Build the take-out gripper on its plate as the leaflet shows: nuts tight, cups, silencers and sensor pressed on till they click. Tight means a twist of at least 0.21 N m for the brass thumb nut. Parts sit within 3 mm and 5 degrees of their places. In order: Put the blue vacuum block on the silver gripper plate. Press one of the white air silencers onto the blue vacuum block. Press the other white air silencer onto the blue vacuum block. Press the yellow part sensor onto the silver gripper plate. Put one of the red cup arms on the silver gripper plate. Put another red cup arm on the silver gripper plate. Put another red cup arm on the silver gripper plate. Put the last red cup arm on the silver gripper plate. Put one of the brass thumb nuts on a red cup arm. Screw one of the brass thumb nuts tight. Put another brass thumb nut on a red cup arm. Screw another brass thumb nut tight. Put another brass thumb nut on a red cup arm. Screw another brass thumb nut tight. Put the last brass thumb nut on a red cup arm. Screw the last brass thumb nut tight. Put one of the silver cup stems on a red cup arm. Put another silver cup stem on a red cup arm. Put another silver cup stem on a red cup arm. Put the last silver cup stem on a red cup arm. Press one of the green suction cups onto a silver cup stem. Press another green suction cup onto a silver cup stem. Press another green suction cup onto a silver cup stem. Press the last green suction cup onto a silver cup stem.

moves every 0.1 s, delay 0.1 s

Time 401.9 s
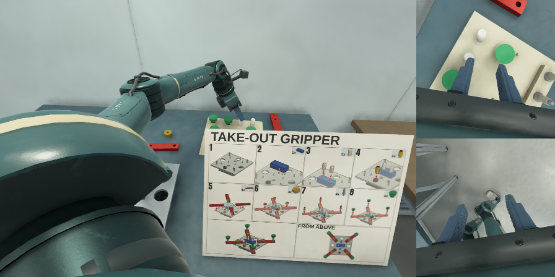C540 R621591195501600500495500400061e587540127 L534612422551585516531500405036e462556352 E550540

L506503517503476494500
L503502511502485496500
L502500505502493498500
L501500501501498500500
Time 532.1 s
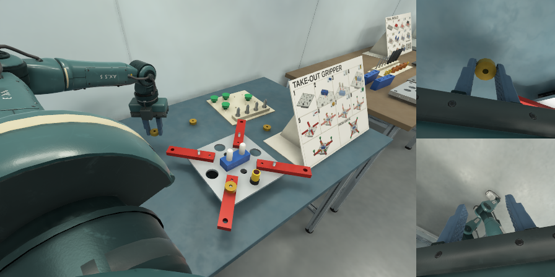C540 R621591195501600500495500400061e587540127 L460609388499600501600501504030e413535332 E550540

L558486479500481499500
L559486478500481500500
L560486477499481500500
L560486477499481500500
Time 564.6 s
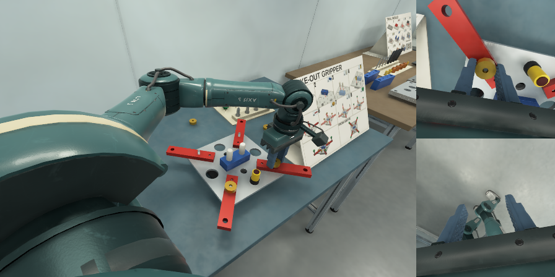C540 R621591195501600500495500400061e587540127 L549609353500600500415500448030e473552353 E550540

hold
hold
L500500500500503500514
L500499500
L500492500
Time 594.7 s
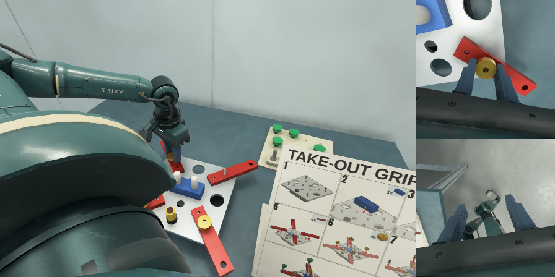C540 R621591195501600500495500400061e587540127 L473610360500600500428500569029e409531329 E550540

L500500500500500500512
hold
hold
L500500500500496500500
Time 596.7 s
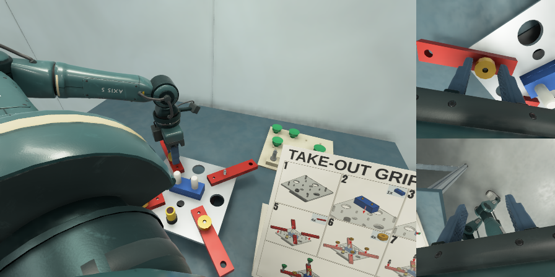C540 R621591195501600500495500400061e587540127 L474609360500600500558500419041e409531328 E550540

L500500500500445500500
L500500500500445500500
L500500500500445500500
L500500500500446500500
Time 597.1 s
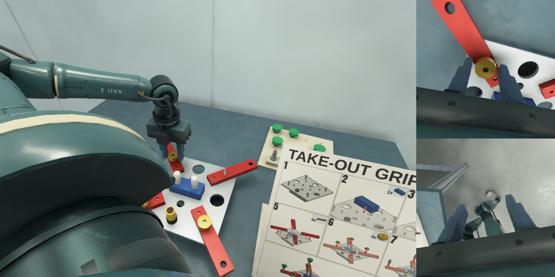C540 R621591195501600500495500400061e587540127 L474609361500600500599500489041e409531328 E550540

L500500500500445500500
L500500500499446500500
L500500500499445500500e500502500
L500500500500445501500
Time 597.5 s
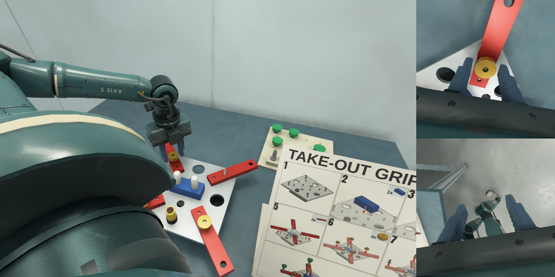C540 R621591195501600500495500400061e587540127 L473609361500600500575500567041e409531328 E550540

L500500500500446501500
L500500500500449500460
L500500500500469500500
L500500500500490500500
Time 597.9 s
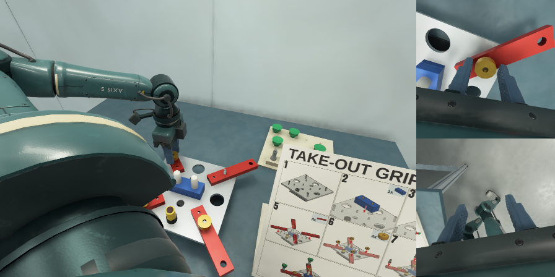C540 R621591195501600500495500400061e587540127 L473609361500600500507500600031e409531328 E550540

hold
L500500500500504500500
L500500500500523500500e498502499
L500500500500544500500
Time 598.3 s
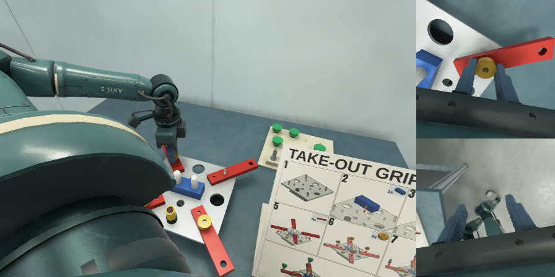C540 R621591195501600500495500400061e587540127 L473609361500600500511500599029e409531328 E550540

L500500500500553500500
L500500500500555500500
L500500500500555500500
L500500500500555500500e498503499
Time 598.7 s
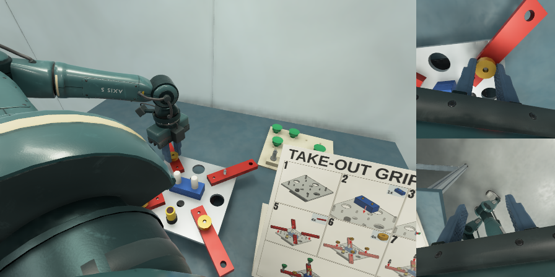C540 R621591195501600500496500400061e587540127 L473609361499600500579500562029e409531328 E550540

L500500500500555500500
L500500500500555500500
L500500500500555500500
L500500500500554500500
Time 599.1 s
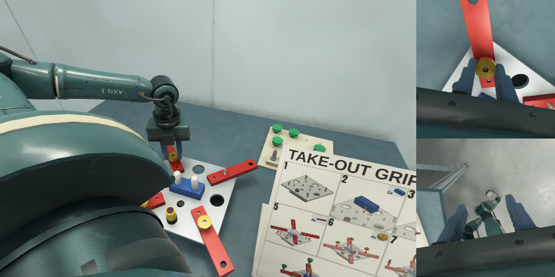C540 R621591195501600500495500400061e587540127 L474609361500600500598500483029e409532328 E550540

L500500500500555500500
L500500500500555500500
L500500500500555500500
L500500500500555500500e500502500
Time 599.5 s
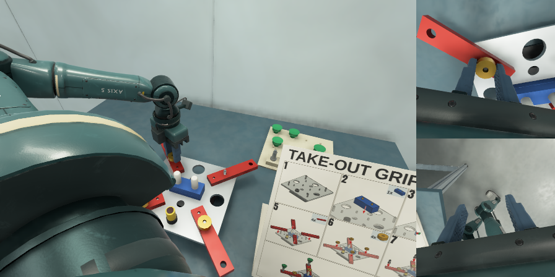C540 R621591195501600500495500400061e587540127 L474609360500600501553500415029e409531328 E550540

L500500500500555500500
L500500500500554500500
L500500500500554500500
L500500500500555500500
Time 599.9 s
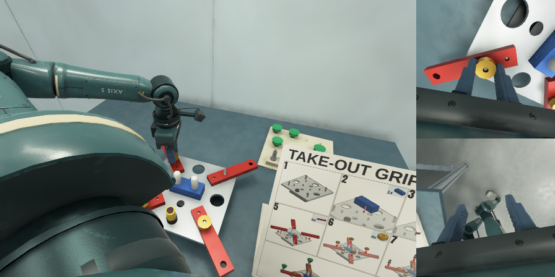C540 R621591195501600500495500400061e587540127 L474609360500600500473500404029e409531328 E550540

L500500499500555500500
L500500499500554500500e500504500
L500500500500555500500
L500500500500555500500
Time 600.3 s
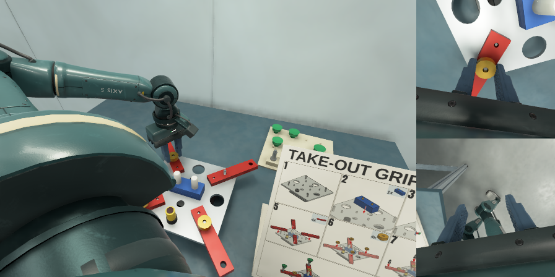C540 R621591195501600500495500400061e587540127 L473610360501600500410501456029e409532328 E550540

L500500500500554500500
L500500500500554500500
L500500500500555500500
L500500500500552500500
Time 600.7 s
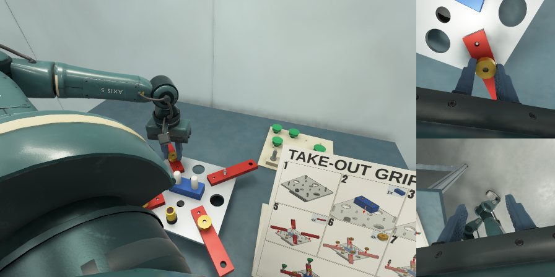C540 R621591195501600500495500400061e587540127 L473610360500600500407501537029e409531328 E550540

L500500500500532500500
hold
hold
L500500500500500500500
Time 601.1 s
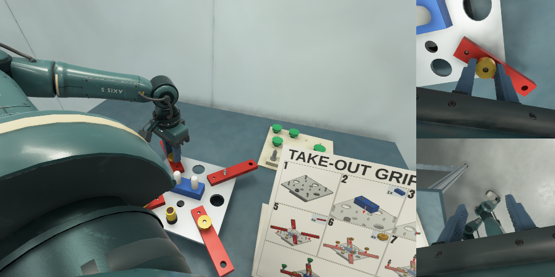C540 R621591195501600500495500400061e587540127 L473610360500600499428501569029e409531328 E550540

L500500500500500500515
L500500500500500500512
hold
hold
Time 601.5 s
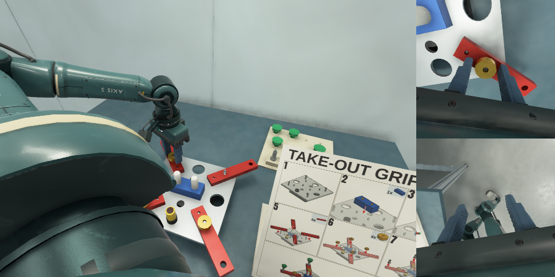C540 R621591195501600500495500400061e587540127 L473610360500600499428501570041e409531328 E550540

L500500500500496500500
L500500500500477500500
L501500500500457500500e498503499
L500500500500448500500
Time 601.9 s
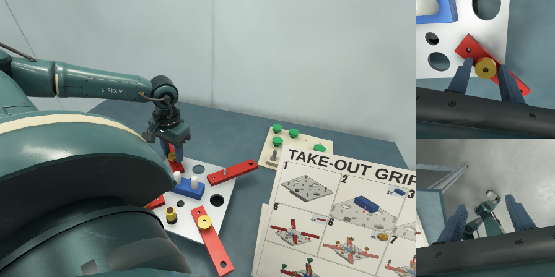C540 R621591195501600500495500400061e587540127 L473609360500600500409501541041e409531328 E550540

L500501500500446500500
L500501500500446500500
L500500500500446500500
L500499500500446500500
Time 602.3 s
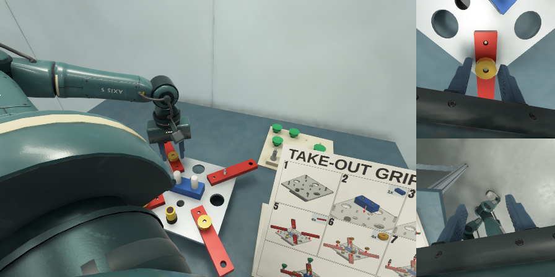C540 R621591195501600500495500400061e587540127 L473610360500600500408500460041e409531328 E550540

L500500500500447500500
L500500500500446500500e498503499
L500500500500446500500
L500500500500447500500
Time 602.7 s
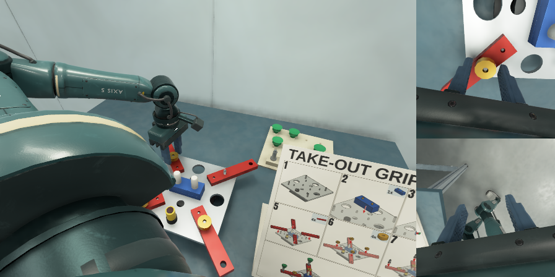C540 R621591195501600500495500400061e587540127 L474610360500600500466500406041e409532328 E550540

L500501500500446500500
L500501500500446500500
L500500500500446500500
L500500500500446500500
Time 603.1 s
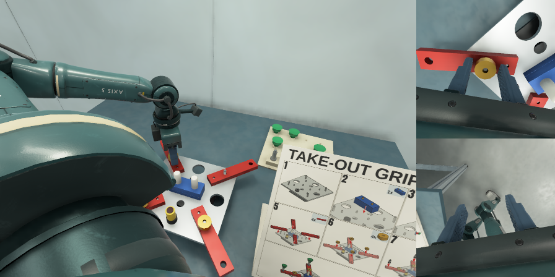C540 R621591195501600500495500400061e587540127 L474610360500600500547500412041e409531329 E550540

L500500500500446500500e500503500
L500500500500446500500
L501500500500446500500
L500500500500446500500
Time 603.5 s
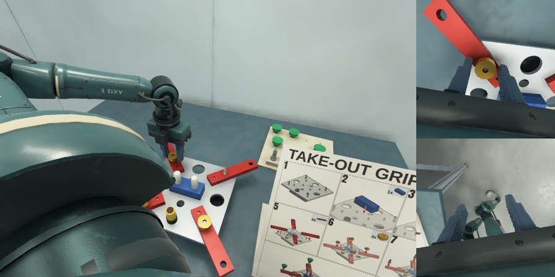C540 R621591195501600500495500400061e587540127 L474610361500600500597500475041e409532328 E550540

L500500500500446500500
L500500500500446500500
L500500500500450500460
L500500500500470500500
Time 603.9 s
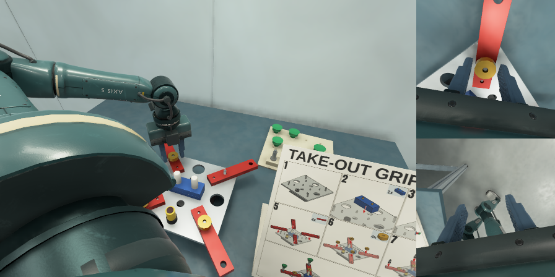C540 R621591195501600500495500400061e587540127 L473610361500600500585500552037e409531328 E550540

L500500500500489500500
hold
L501500500500504500500e501504501
L501500500500522500500e501504501
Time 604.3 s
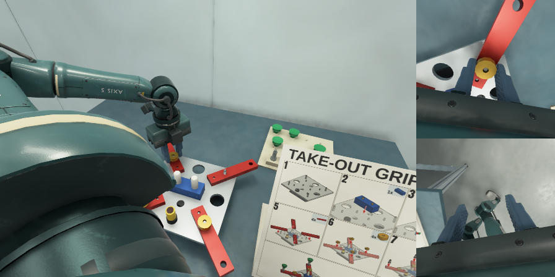C540 R621591195501600500495500400061e587540127 L473610361500600500581500559030e409531328 E550540

L500500500500541500500
L500500500500549500500
L500500500500551500500
L500500500500551500500
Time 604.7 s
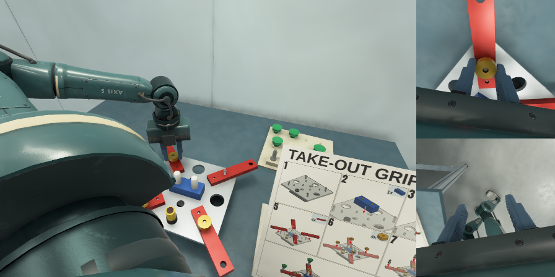C540 R621591195501600500495500400061e587540127 L474610361500600500600500493030e409531328 E550540

L500500500500550500500
L501500500500551500500e501503501
L501500500500551500500
L501500500500551500500
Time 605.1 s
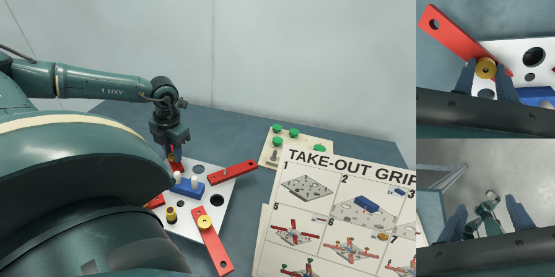C540 R621591195501600500495500400061e587540127 L474610360500600500566500425030e409532328 E550540

L501500500500551500500
L501500500500551500500
L501500500500551499500
L501500500500550499500e499503499
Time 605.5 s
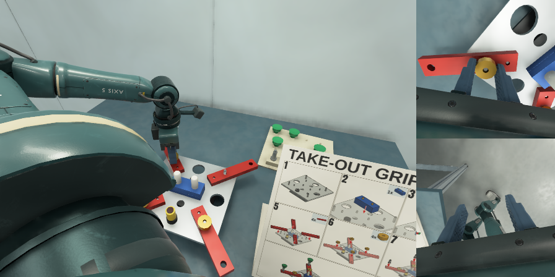C540 R621591195501600500495500400061e587540127 L474610360500600500495500400030e410531329 E550540

L501500500500549500500
L501500500500539500500
L501500500500527500500
L501500499500523500500
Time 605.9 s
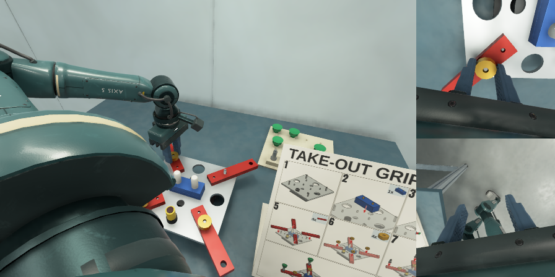C540 R621591195501600500495500400061e587540127 L473610360500600500440500420030e409531329 E550540

L501500499500522499500
L501500499500522499500
L501500499500521500500
L501500499500521500500
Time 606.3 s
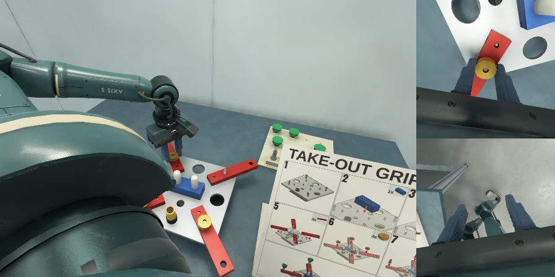C540 R621591195501600500495500400061e587540127 L473610360500600500417500444030e409531328 E550540

L501500499500522500500
L501500499500522500500
L501500499500522500500
L501500499500522500500
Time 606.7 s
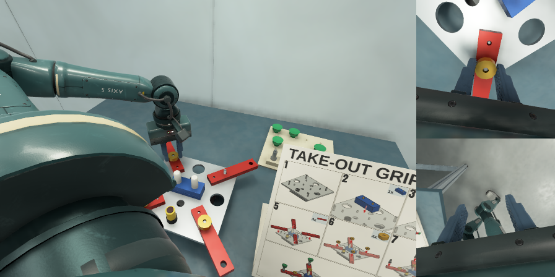C540 R621591195501600500495500400061e587540127 L473610360500600500403500474030e409531329 E550540

L500500499500521500500
L500500499500516500500
L500500500500497500500
hold
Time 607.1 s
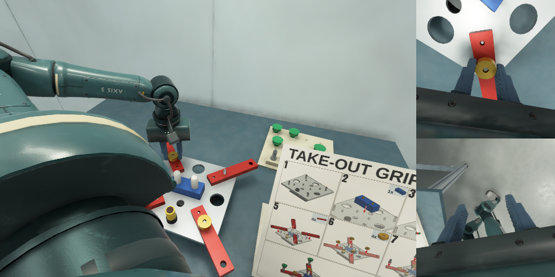C540 R621591195501600500495500400061e587540127 L473610360500600500401500490030e409530329 E550540

hold
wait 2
L500500500500501500500
L500500500500503500500
hold
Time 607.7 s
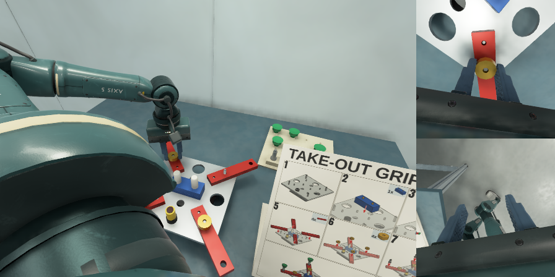C540 R621591195501600500495500400061e587540127 L473610360500600500401500488030e409530329 E550540

hold
L500500500500502500514
L500499500
L500493500
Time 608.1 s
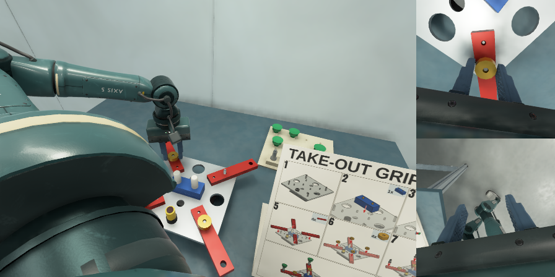C540 R621591195501600500495500400061e587540127 L473610360500600500401500489042e409530329 E550540

L501485500500500500510
L507482497500493500500
L517483494500485500500
L531489491500474500500
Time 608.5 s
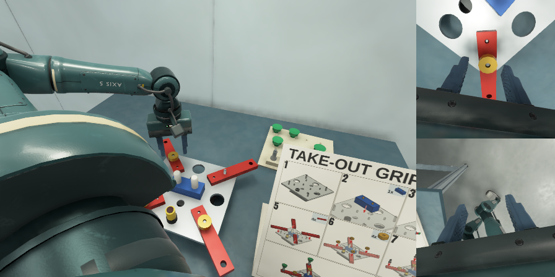C540 R621591195501600500495500400061e587540127 L477602359500600500402500478052e410531329 E550540

L543495489500463500500
L550501488500457500500
L553505486500454500500
L554505486500453500500
